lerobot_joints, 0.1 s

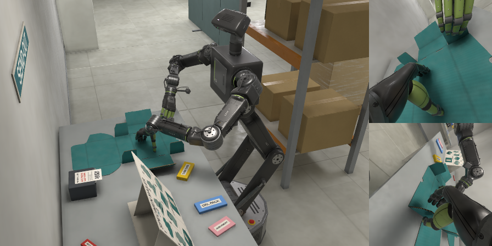R joints 44 55 -66 133 49 -53 -18, 370 -94 58, 41 -1 -91, 9 100 3, 41, tips 15 19 125, 21 75 125, 4 75 125, -12 75 122, -27 78 109. L joints 59 31 -70 85 82 -55 -32, 501 43 15, 1 -3 -100, -26 97 -3, 96, tips 16 13 122, 21 -106 124, 4 -107 125, -13 -107 121, -28 -104 102. Torso joints 459. Base. Camera 793 1599 1119, -25 -81 -53, -95 31 -1
{"right_j1.pos": 44.3, "right_j2.pos": 54.7, "right_j3.pos": -66.1, "right_j4.pos": 132.7, "right_j5.pos": 49.3, "right_j6.pos": -52.5, "right_j7.pos": -17.7, "right_grip.pos": 43, "right_thumb_x.pos": 15.1, "right_thumb_y.pos": 18.8, "right_thumb_z.pos": 124.6, "right_index_x.pos": 21.1, "right_index_y.pos": 75.1, "right_index_z.pos": 125.3, "right_middle_x.pos": 4.0, "right_middle_y.pos": 75.2, "right_middle_z.pos": 125.2, "right_ring_x.pos": -12.4, "right_ring_y.pos": 75.3, "right_ring_z.pos": 121.8, "right_little_x.pos": -27.2, "right_little_y.pos": 77.8, "right_little_z.pos": 109.5, "left_j1.pos": 58.5, "left_j2.pos": 31.0, "left_j3.pos": -70.4, "left_j4.pos": 85.1, "left_j5.pos": 82.5, "left_j6.pos": -55.1, "left_j7.pos": -31.5, "left_grip.pos": 100, "left_thumb_x.pos": 15.8, "left_thumb_y.pos": 13.0, "left_thumb_z.pos": 122.1, "left_index_x.pos": 21.0, "left_index_y.pos": -105.8, "left_index_z.pos": 124.1, "left_middle_x.pos": 4.3, "left_middle_y.pos": -107.5, "left_middle_z.pos": 125.3, "left_ring_x.pos": -12.7, "left_ring_y.pos": -106.7, "left_ring_z.pos": 121.5, "left_little_x.pos": -27.8, "left_little_y.pos": -104.0, "left_little_z.pos": 102.4, "t1.pos": 459.4, "forward.pos": 0.0, "left.pos": 0.0, "turn_left.pos": 0.0}

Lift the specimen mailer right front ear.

{"right_j1.pos": 44.4, "right_j2.pos": 54.6, "right_j3.pos": -66.1, "right_j4.pos": 132.5, "right_j5.pos": 49.5, "right_j6.pos": -52.5, "right_j7.pos": -17.8, "right_grip.pos": 33, "right_thumb_x.pos": 15.1, "right_thumb_y.pos": 23.7, "right_thumb_z.pos": 124.6, "right_index_x.pos": 21.1, "right_index_y.pos": 70.2, "right_index_z.pos": 125.3, "right_middle_x.pos": 4.0, "right_middle_y.pos": 70.3, "right_middle_z.pos": 125.2, "right_ring_x.pos": -12.4, "right_ring_y.pos": 70.4, "right_ring_z.pos": 121.8, "right_little_x.pos": -27.2, "right_little_y.pos": 74.9, "right_little_z.pos": 109.5, "left_j1.pos": 57.3, "left_j2.pos": 30.8, "left_j3.pos": -70.6, "left_j4.pos": 84.0, "left_j5.pos": 82.9, "left_j6.pos": -54.1, "left_j7.pos": -33.2, "left_grip.pos": 94, "left_thumb_x.pos": 12.8, "left_thumb_y.pos": 7.2, "left_thumb_z.pos": 123.2, "left_index_x.pos": 20.7, "left_index_y.pos": -106.0, "left_index_z.pos": 124.0, "left_middle_x.pos": 3.3, "left_middle_y.pos": -107.1, "left_middle_z.pos": 126.1, "left_ring_x.pos": -12.7, "left_ring_y.pos": -106.9, "left_ring_z.pos": 121.4, "left_little_x.pos": -27.8, "left_little_y.pos": -103.7, "left_little_z.pos": 102.5, "t1.pos": 459.0, "forward.pos": 0.0, "left.pos": 0.0, "turn_left.pos": 0.0}
